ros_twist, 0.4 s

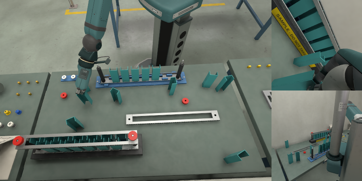R 698 252 141, 35 -22 -91, 66 75 7, 0, tips 15 40 125, 17 53 126, 6 43 69. Base. Camera 676 716 773, -26 -43 -86, -82 57 -4

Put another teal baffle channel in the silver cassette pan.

twist: {linear: {x: -0.001, y: -0.001, z: 0.196}, angular: {x: 0.00, y: 0.00, z: 0.00}}
gripper: {position: 0.000}
thumb: {thumb_x: 0.000, thumb_y: 0.000, thumb_z: 0.000}
index: {index_x: 0.000, index_y: 0.000, index_z: 0.000}
middle: {middle_x: 0.000, middle_y: 0.000, middle_z: 0.000}
cmd_vel: {linear: {x: 0.000, y: 0.000}, angular: {z: 0.000}}
